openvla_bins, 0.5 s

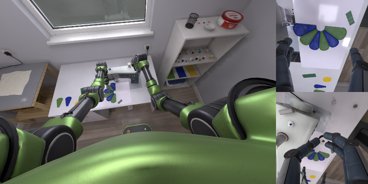R -18 -210 921, 0 42 91, 58 74 -35, 8, tips 0 -13 144, 12 12 146, -12 13 146. L -301 -66 971, 0 42 91, 15 90 -41, 126, tips 0 75 145, 12 -74 147, -12 -74 147. Camera 1799, 0 -42 -91

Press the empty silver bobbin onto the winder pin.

114 83 154 128 128 128 0 128 128 128 128 128 128 128 128 128 128 128 128 128 128 128 255 128 128 128 128 128 128 128 128 128
